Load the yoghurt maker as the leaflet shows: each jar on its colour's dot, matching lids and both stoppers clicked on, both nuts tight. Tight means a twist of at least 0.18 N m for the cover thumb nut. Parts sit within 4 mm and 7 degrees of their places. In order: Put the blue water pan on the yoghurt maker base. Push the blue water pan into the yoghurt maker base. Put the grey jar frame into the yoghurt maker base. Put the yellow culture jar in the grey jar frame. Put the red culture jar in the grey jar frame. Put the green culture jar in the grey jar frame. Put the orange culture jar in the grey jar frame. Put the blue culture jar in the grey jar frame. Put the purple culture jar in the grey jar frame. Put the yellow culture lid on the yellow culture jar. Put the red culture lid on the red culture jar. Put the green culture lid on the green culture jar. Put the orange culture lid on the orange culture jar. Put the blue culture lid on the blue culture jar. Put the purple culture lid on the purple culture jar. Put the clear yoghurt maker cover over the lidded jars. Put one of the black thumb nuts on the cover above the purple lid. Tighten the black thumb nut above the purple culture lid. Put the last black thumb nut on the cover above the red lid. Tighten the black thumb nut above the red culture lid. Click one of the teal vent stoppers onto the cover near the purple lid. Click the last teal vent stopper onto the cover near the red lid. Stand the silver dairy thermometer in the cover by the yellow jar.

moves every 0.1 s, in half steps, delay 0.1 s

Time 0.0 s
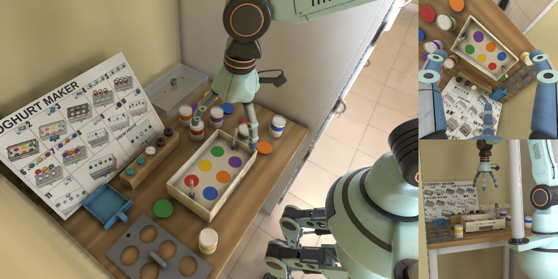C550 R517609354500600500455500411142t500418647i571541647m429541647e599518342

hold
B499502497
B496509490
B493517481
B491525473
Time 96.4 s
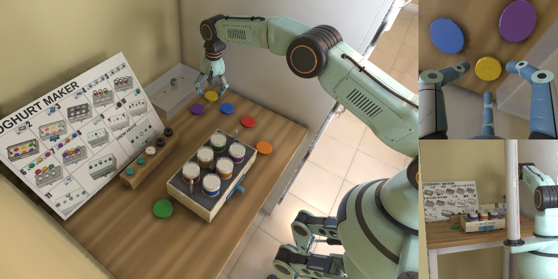C550 R510668452500600500420500559070t500457647i537521646m463521647e568585391

R497514500
R497530500
R500538500
R500534500t500506500i495497500m505497500
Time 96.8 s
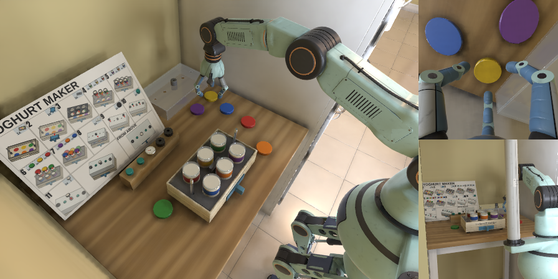C550 R510671452500600500419500559070t500457647i537521646m463521647e567586391

R500522500t500512500i490494500m510494500
Rt500512500i490494500m510494500
Rt500502500i497499500m503499500
Rt500505498i493496498m508496498
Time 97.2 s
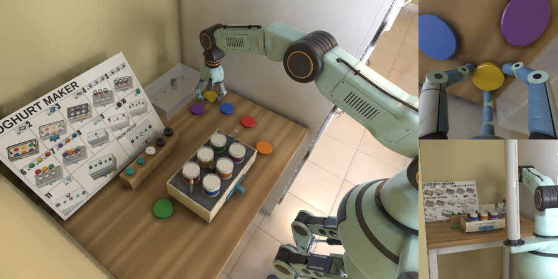C550 R510675452500600500419500559055t500465647i531518646m468518647e567589391

Rt500509497i488493496m513492496
Rt500511497i486493496m515492495
hold
R500488497
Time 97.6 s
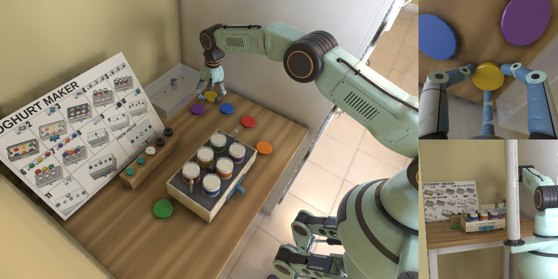C550 R510675452500600500419500559050t500468646i529516646m470517646e567588391

R499470493500496500500t500509497
R498448473500488500500m514492495
R497436447500482500500
R496444422500476500500
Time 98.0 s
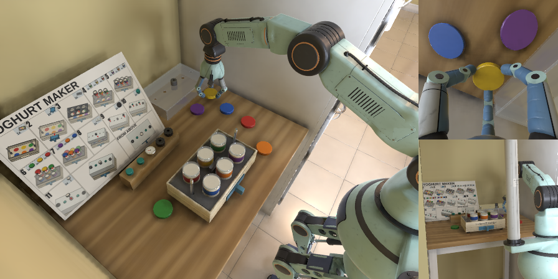C550 R509669450500600500417500556050t500468646i529516646m470517646e567582389

R496458406499472498500
R495464402499470498500
R494466403499468498500
R494466403499468498500
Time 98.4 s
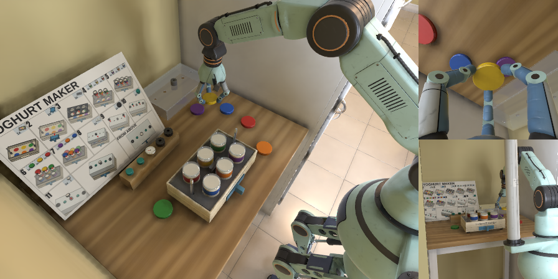C550 R508658428500600501406499535050t500468646i529516646m470517646e569561378

R495466402497466500500
R495466402497464500500
R495466402499464498500
R494466400499464498500
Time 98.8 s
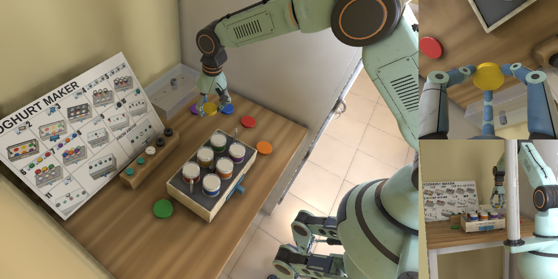C550 R507651406499600500400499509050t500468646i529516646m470517646e572548366

R494468403499466498500
R494466403500468500500
R495466402498468501500
R494466400497470500500
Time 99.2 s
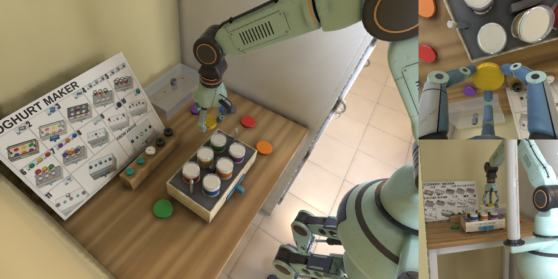C550 R506643385499600501401499483050t500468646i529516646m470517646e575539355

R494470403499472498500
R494486413499476498500
R496506430499482498500
R498522457500488500500
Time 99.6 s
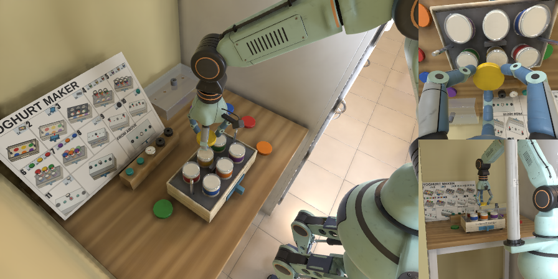C550 R505639367500600500406500466050t500468646i529516646m470517646e578533346

R499530483498494501500i486495495m514491495
R499520496
hold
hold
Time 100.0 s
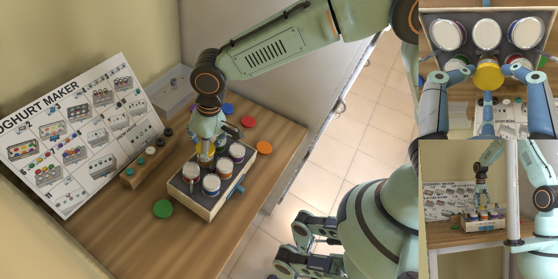C550 R504643361499600500408499460050t500468646i528516646m470517646e577534344

R501510502
R501518502498500501500
R500520500
R500518500
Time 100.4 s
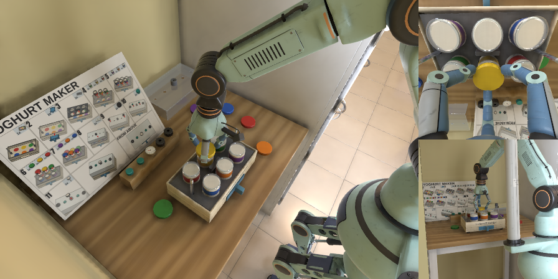C550 R505646361499600499408499460050t500468646i528516646m470516646e576535345

R500516500
R500512500
R500510500
R500512500
